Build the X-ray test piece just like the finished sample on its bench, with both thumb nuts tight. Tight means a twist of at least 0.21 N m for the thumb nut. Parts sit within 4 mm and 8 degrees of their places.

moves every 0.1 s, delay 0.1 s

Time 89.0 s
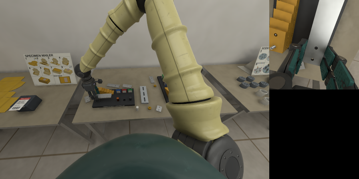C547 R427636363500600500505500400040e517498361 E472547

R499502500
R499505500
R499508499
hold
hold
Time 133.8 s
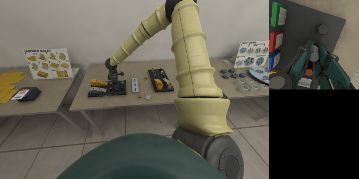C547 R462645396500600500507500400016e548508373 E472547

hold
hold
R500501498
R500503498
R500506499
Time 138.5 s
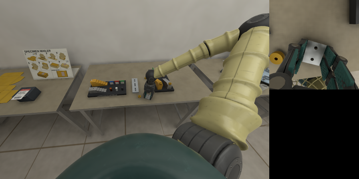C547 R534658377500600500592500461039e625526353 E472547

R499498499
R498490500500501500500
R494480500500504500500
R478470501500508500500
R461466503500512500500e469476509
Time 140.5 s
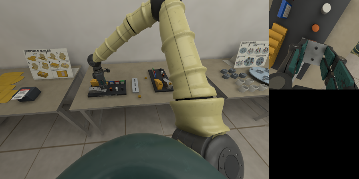C547 R434634389501600500526499403040e533506371 E472547

R440494506501512501500e451511494
R450499506501510501500
R463505505500507501500
R480509504500504501500
R494510502
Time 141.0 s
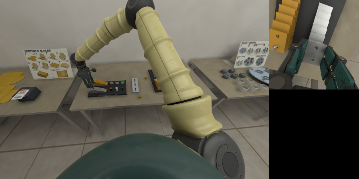C547 R408633392500600499508499400040e509513368 E472547

R500506501
hold
hold
hold
R500501499
R500503497
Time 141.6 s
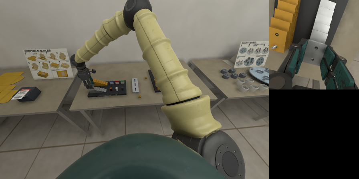C547 R407636392500600500507500400040e506514368 E472547

R500506497
R500507499
hold
R500501499
R500499499
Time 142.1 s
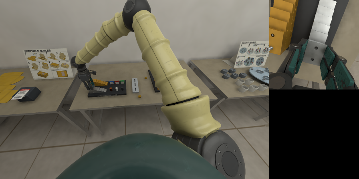C547 R407638391500600500507500400040e506515368 E472547

hold
R500500500
R500504500
R499509500
R499510500
R500508500501500500514
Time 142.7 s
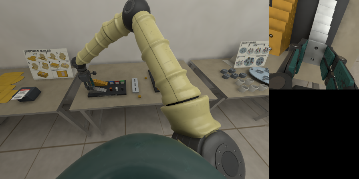C547 R407640391500600500507500400040e505516369 E472547

R500504499501500500511
hold
hold
R501499500
R501492500e505500502
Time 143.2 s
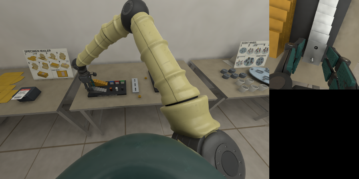C547 R407642391500600500507500400051e504517369 E472547

R503484500500498500500e510495501
R515480499500493500500
R529480497500489500500
R538487496499488500500
R543496495499488500500
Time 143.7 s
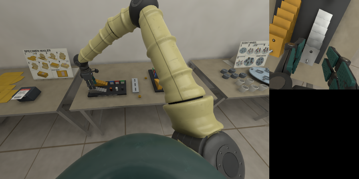C547 R416634390500600501519501402051e512512369 E472547

R550504495500485500500e545494508
R557506494500482499500e552496509
R562507494499479499500
R563506494499478499500
R563506493500477500500e559501502
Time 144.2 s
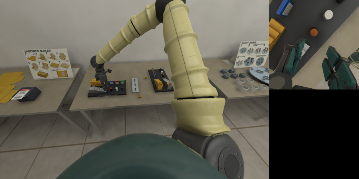C547 R448637387500600500553500415051e544508372 E472547

R562507492500476499500e561504501
R562506492500476499500e561506499
R562506493499477499500e561507496
R562506493499477499500e562508493
R562508492500478499500e562511490
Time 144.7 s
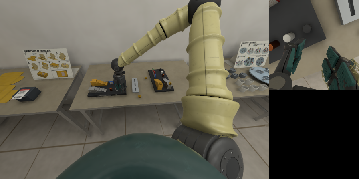C547 R478639383499600500581501442051e571510371 E472547

R562507492500480499500e563512486
R561507493500483499500e562514483
R554507494500486499500e555514482
R544509494500489499500e544514484
R529511496500493498500e526513492
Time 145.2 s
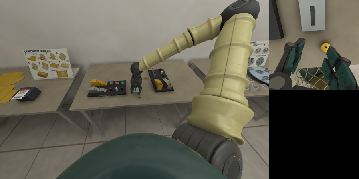C547 R509644378499600500596501472051e604517363 E472547

R515511499500495498500e510509499
R505507500e501503501
Re498500501
R500500500
hold
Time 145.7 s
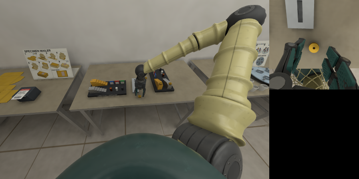C547 R515647377500600500597500478051e612521361 E472547

hold
hold
hold
R499500499
hold
hold
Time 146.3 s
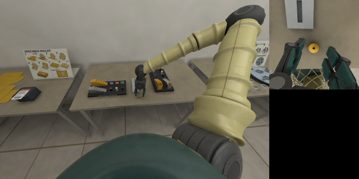C547 R515648377500600500597500477051e612521361 E472547

hold
R499511499
R498521499
R498523500
R499518501500500501464
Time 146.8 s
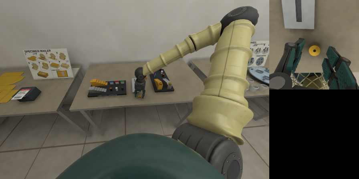C547 R514653377501600500597499478051e609522363 E472547

R500509500
hold
hold
R499498500
R497490500500498500500
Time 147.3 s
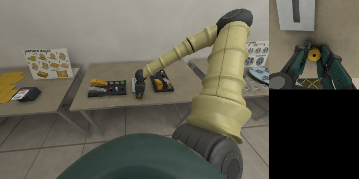C547 R514657377500600500597500477025e608524365 E472547

R492481500500495500500e499492496
R475476502500491499500e483488503
R458476503500488499500e464485510
R449481504500487500500e455487514
R449487504500486500500e455491514
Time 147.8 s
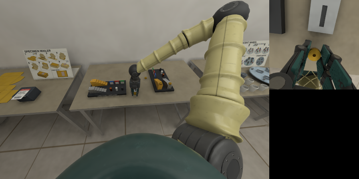C547 R499646379501600500600499494025e595517368 E472547

R446490506500484501500e451495515
R439490507500481501500e447499515
R434490508500479501500e445501514
R433491507500478501500e445504512
R434489506500478501500e447506510
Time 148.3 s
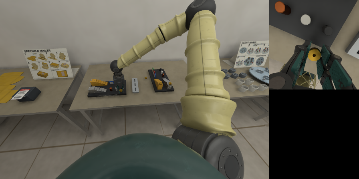C547 R470641383501600500597499526025e572516374 E472547

R436489506500478501500e449508508
R436489507500478501500e450510507
R435490508500478501500e450512505
R435490508501479501500e449513503
R436490508501481501500e450514501
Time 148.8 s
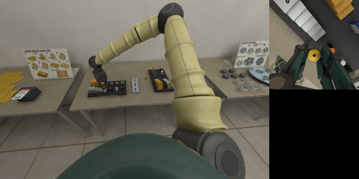C547 R435636387501600499578500562025e544520379 E472547

R438490508501483501500e451513498
R442491507501485501500e453514496
R452497505500489501500e460514496
R465504504500492501500e470515498
R482509503501495501500
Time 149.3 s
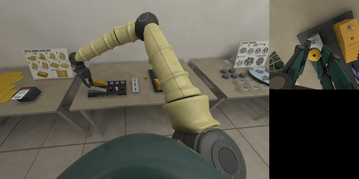C547 R406632390501600499559501581025e518528378 E472547

R495510502
R501506501
R501502500500500500500
hold
hold
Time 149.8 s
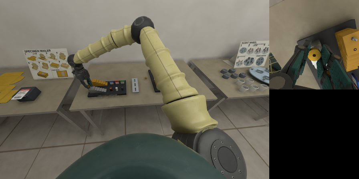C547 R403636391500600500556500583025e513531378 E472547

R501500500
R502500500
R502500500
R502501499
R501504499
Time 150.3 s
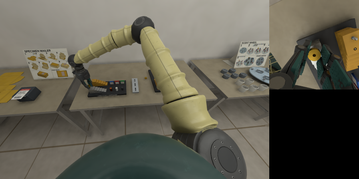C547 R404636391500600500556500583025e514531379 E472547

R500507500
hold
R500502500
hold
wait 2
R500502499
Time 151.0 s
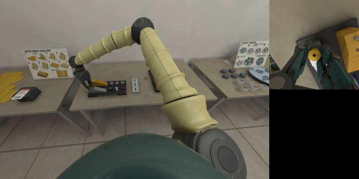C547 R404638391500600500556500583025e513532379 E472547

R500503499500503500500
R500503499500517500500
R500500499500533500500e496492496
R500500500500546500500
R500500500500552500500
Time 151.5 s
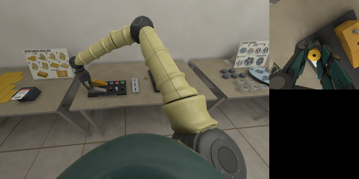C547 R404639391500600500581500559025e512529377 E472547

R500500500500554500500e489482489
R500500500500555499500
R500500500500556499500e487483487
R500500500500555499500
R500500500501555499500
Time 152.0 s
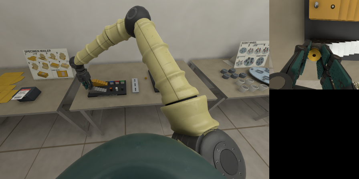C547 R404639391500600499596500472024e507522372 E472547

R501500500501555499500e483480482
R501500500500555499500
R501500500500556499500
R501500500500556499500
R500500500500555499500e479484478
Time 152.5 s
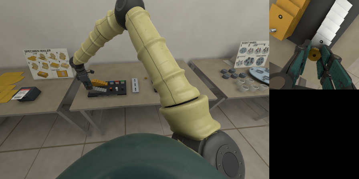C547 R404639391499600500526500403024e498511363 E472547

R501500501500555499500
R501500501500555499500
R501501501500555499500
R501501501500555499500e476490474
R501501500500555499500
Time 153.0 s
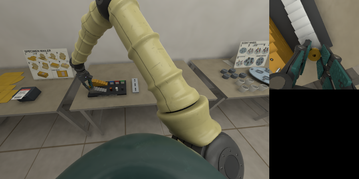C547 R404639391499600500430499428024e486503350 E472547

R501500500500555499500
R501500500500555499500
R501501500500555499500e475497473
R501501500500551499500
R501501500500548499500e480500478
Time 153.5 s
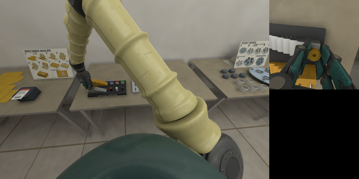C547 R404639391500600500403500523024e473500336 E472547

R501501500500546499500e487501486
R501501500500546499500e494501494
R501501500500544499500e499501499
R501501500500538499500e504501505
R501501500500529500515e507500508
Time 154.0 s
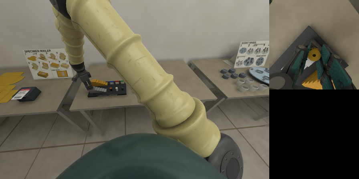C547 R404639391500600500460500592024e468499331 E472547

R501501500500516500512
R500500500
hold
R499499499500494499500e508501510
R500500500499478500500e520502524
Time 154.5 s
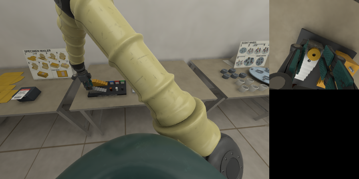C547 R404639391500600500480500598037e469499332 E472547

R500500501499462500500
R500500500500451500500
R499500498500445500500
R500499499500443500500
R501499501500443500500e527510529
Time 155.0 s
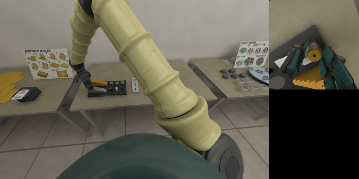C547 R404639391501600500421500561037e479501344 E472547

R501500500499443500500
R500500500499443500500
R499500500500443500500
R499500499500442501500e523517526
R500500499500442500500
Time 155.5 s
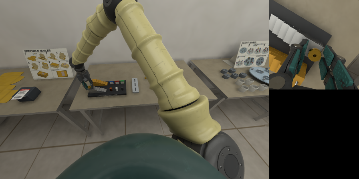C547 R404639391501600500408501460037e492507357 E472547

R501500500500443500500e522520523
R500500500500443500500
R499500500499443500500
R500500499499443500500e516521518
R500501499500443500500
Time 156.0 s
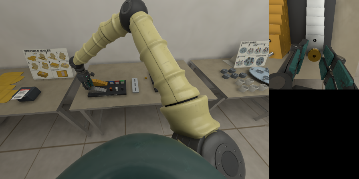C547 R404639391500600500492500400037e503517369 E472547

R500500500500444500500e514520515
R500500499500445500500
R500500500500446500500e512519512
R500500500500445500500
R500500500500446500500e510518510
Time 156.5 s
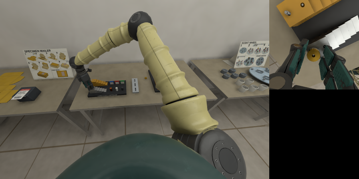C547 R404639391500600500582500442037e511528376 E472547

R500500500500446500500
R500501499499446500500e508516508
R499500500499447500500
R499500500500448500500e507516507
R499499500500448501500
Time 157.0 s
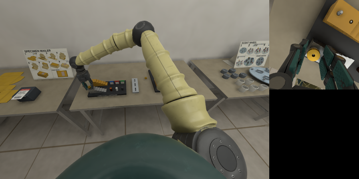C547 R404639391500600500592500538037e515537381 E472547

R500500499500452500500e508518507
R500500500500460500500e507520507
R500501500500473500500
R500500500500488500500
hold
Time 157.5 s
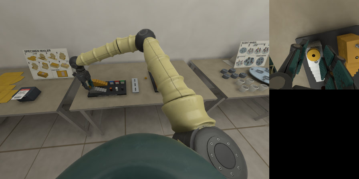C547 R404639391500600500539500592037e518545384 E472547

hold
hold
R500500500500500500463
hold
hold
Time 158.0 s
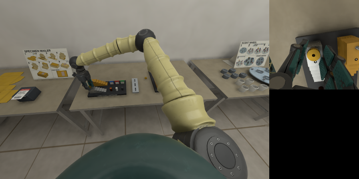C547 R404639391500600500537500593037e518545384 E472547

R500500500
hold
hold
R500500500500510500500
R500500500500527500500
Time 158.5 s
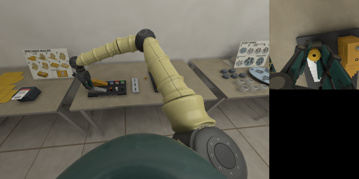C547 R404639391500600500542500591024e518545384 E472547

R500500500500541500500e497492497
R500500500500549500500
R500500500500552500500e495489496
R500500499500552500500
R500500499500552500500e494485494
